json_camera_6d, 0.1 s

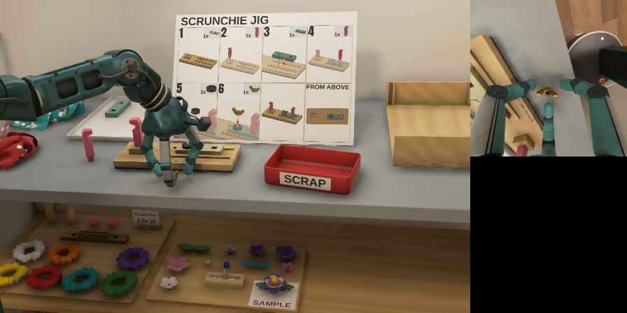R -126 32 1153, 7 90 43, -88 26 -41, 46, tips 0 -32 152, 27 15 152, -28 16 152. Camera 541, -6 -90 -43
{"arm": {"position": [-0.126, 0.032, 1.153], "rotation": [0.478, 0.348, -0.806, -0.876, 0.259, -0.408], "gripper": 0.046, "thumb": [0.000, -0.032, 0.152], "index": [0.027, 0.015, 0.152], "middle": [-0.028, 0.016, 0.152]}}

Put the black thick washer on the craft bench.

{"arm": {"position": [-0.125, 0.019, 1.147], "rotation": [0.479, 0.348, -0.806, -0.875, 0.259, -0.408], "gripper": 0.040, "thumb": [0.000, -0.028, 0.151], "index": [0.022, 0.013, 0.150], "middle": [-0.023, 0.013, 0.150]}}
